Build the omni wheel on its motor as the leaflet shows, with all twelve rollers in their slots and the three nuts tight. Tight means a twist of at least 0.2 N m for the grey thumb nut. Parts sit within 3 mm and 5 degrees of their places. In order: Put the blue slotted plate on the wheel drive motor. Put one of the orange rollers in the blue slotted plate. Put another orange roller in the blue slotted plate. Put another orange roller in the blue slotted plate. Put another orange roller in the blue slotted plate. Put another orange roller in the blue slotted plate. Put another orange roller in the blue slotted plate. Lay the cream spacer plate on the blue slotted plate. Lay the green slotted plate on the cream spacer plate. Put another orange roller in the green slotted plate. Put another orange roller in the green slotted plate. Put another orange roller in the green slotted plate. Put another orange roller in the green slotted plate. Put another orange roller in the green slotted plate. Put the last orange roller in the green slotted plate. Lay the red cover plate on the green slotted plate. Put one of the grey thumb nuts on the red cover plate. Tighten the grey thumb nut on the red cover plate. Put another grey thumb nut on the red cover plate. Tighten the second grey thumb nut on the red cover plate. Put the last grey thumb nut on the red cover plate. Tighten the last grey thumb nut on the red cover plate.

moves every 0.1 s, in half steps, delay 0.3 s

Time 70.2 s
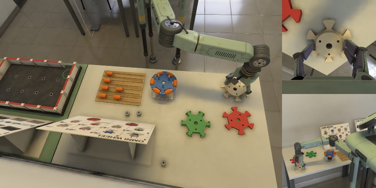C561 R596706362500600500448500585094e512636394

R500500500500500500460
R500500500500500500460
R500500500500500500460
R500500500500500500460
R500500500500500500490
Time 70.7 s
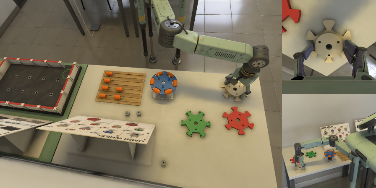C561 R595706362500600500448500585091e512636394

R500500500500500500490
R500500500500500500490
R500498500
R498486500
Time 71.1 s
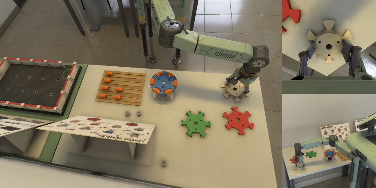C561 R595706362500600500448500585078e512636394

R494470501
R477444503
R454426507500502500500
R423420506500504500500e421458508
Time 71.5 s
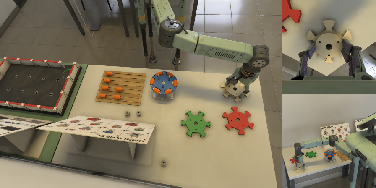C561 R595705361500600500448500585078e511636394

R400428509502506500500e401464512
R384440508502506500500
R378450507502508500500
R376462508502508500500
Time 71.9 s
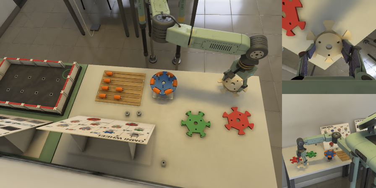C561 R586692363500600499449501586078e502628395

R372466508502508500500
R372466506502508502500
R368460505502508502500
R368458507502508500500e404488559
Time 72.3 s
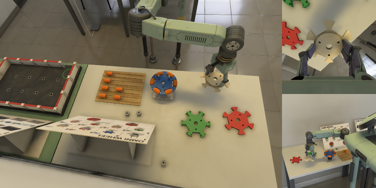C561 R562681364501600499454501589078e478621400

R372460508502508500500e409494563
R375468510502508500500
R383472512502508502500
R396480509502506502500
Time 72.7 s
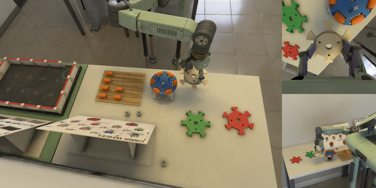C561 R535673365501600499459501591078e457617412

R415488506502504500500
R442506502502504500500
R465518501
R486524499
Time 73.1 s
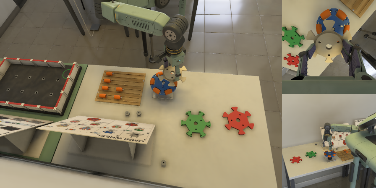C561 R511667368500600499464501593078e442616425

R496522499
R500512500
R500504500
hold
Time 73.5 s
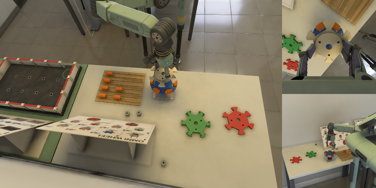C561 R503670368500600500465500594078e437618429

hold
R500500498
R501502496
R501506496
R500508498498500500500
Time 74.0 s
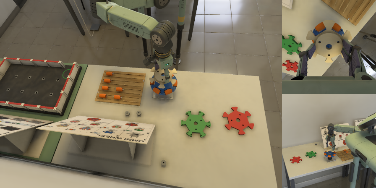C561 R503672368500600500465500594078e437619429

R500508498
R500510498
R500512498
R500512498
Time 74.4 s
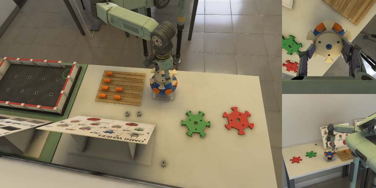C561 R503673367500600500465501594078e437619428

R500512498
R498512500
R498512500
R498512500
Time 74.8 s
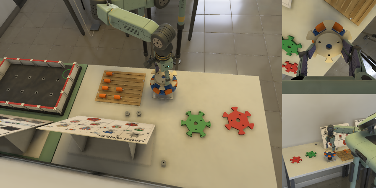C561 R503675367500600500465500594078e437620428

R500514498
R500514498
R500500498
hold
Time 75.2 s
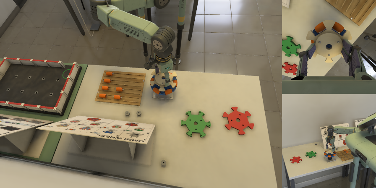C561 R503677367500600500465500594078e436621428

hold
R498500500
hold
hold
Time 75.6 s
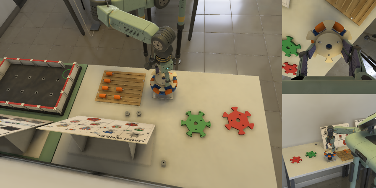C561 R503677367500600500465500594078e436621428

hold
R498502500
R500504500
R500504502
R500504502500502500500
hold
R500506502500500500500
R500510502
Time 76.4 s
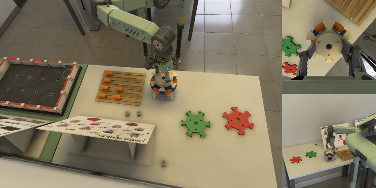C561 R503677367500600499465501594078e436621428

R500516500
R500500500
hold
hold
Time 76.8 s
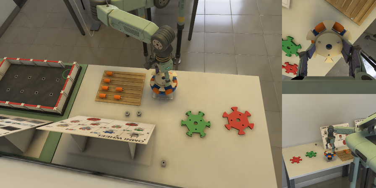C561 R503678367501600499466502594078e436621428

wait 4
R502502502
hold
R502502502
R502500502
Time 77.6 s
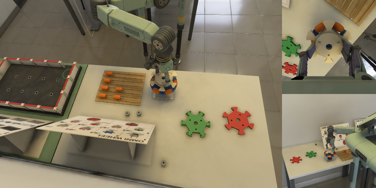C561 R503678367500600499466501594078e436621428

R502500502
R502502502
R502506500
R502510500
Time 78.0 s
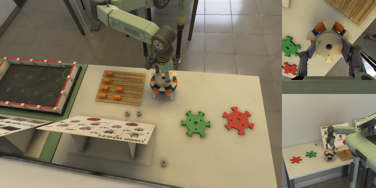C561 R503678367500600499466501594078e436621428

R502512500
R500512502
R500512500
R500514500
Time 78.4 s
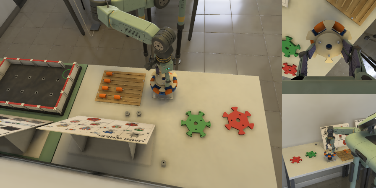C561 R503679367500600499466501594078e436621428

R500514500
R500514500
R500512500
R500512500
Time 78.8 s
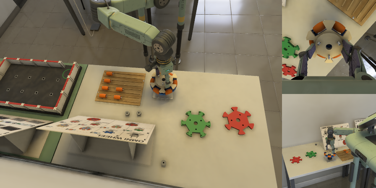C561 R503682367500600499466501594078e436623428

R500510500
R498510502
hold
R500504500
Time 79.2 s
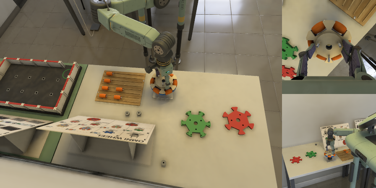C561 R503685367500600499466501594078e436624428

hold
hold
R500500500500500500500
hold
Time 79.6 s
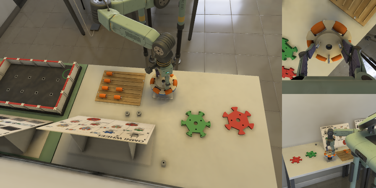C561 R503685367500600500466500594078e436624427

hold
hold
R500500500500500500514
R500500500500500500511
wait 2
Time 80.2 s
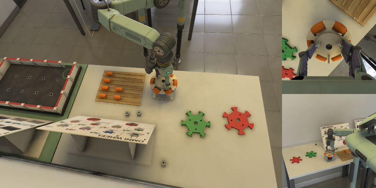C561 R503685367499600500466500594078e436624427

hold
R502488500500500498500
R504472501
R510448492500504500500
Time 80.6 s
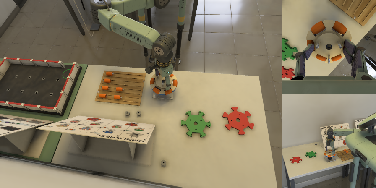C561 R503685367499600500466500594089e436624427

R519434479500508500531
R539444453500514500500
R558464427500518500500
R573496405500520500500
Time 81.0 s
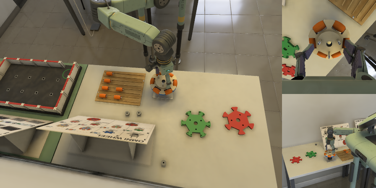C561 R504680367500600500467500594089e437621427

R582518393500522500500
R582540395500524500500
R582550403498524500500
R577560408496524501500
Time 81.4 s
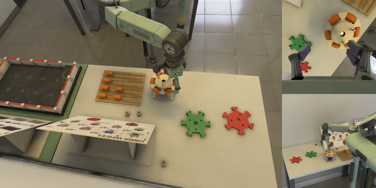C561 R515672353500600500478500597109e450618416

R570566413496524501500
R557578422496522499500
R544586438498520500500
R525582460498514502500
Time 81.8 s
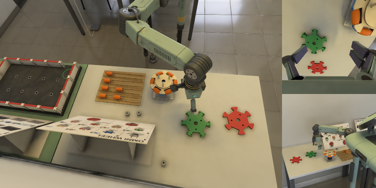C561 R531681333500600501494499600120e473624401

R510572480498508502500
R500552492496504499500
R497536497
R498516500
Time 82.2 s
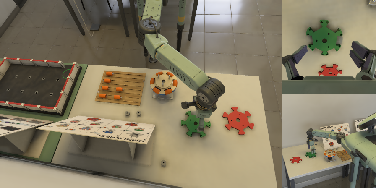C561 R541697321500600502508498600120e490635395

R500506500
hold
hold
R498510500
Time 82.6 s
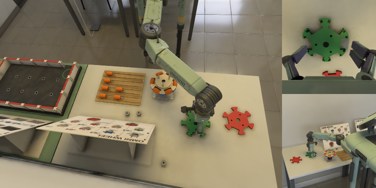C561 R540705319500600500510500599120e490639394

R496518501
R498522502
R500520500
R498514500
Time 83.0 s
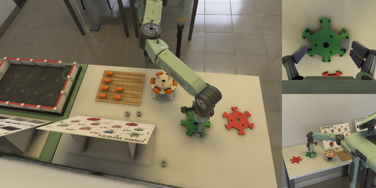C561 R540706319500600500510500600120e490639394

hold
hold
R500500502500500500460
R500500500500500500460
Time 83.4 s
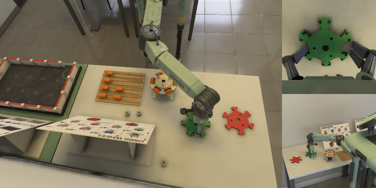C561 R540709319500600500510500600120e489641394

R500500500500500500460
R500500500500500500460
R500500500500500500460
R500500500500500500490
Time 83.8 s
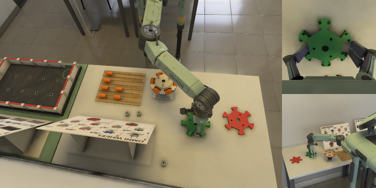C561 R540709319501600500510500600113e489641394

R500500500500500500490
R500500500500500500490
R500498500
R500486500
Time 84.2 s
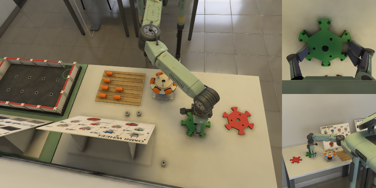C561 R540709320501600500510500600109e489641394

R500466502
R492434507
R485408513
R470394535500502500500
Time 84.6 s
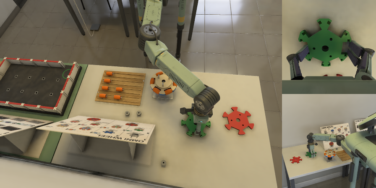C561 R540708320501600500510500600109e489640394

R457396560502504500500
R442414582502504500500e401446544
R433436596502504500500
R427456605
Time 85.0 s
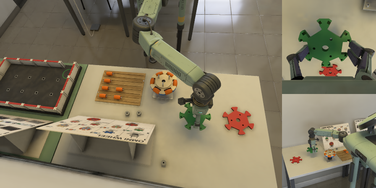C561 R535689325500600499511501599109e483631397

R423464612504504501500
R424470609504504499500
R427474601504504499500
R437480587
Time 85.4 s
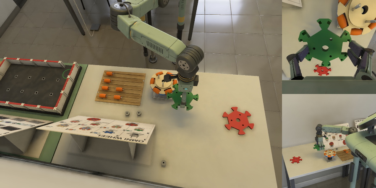C561 R521677344500600498513502599109e461620408

R451486569502502500500
R467498550502502500500
R479508530502502500500
R491518514e489514506
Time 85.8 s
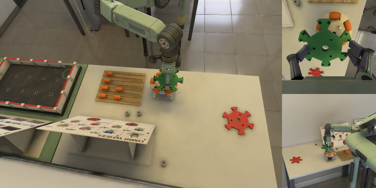C561 R508672364500600499516501599109e443614425

R497522503
hold
hold
hold
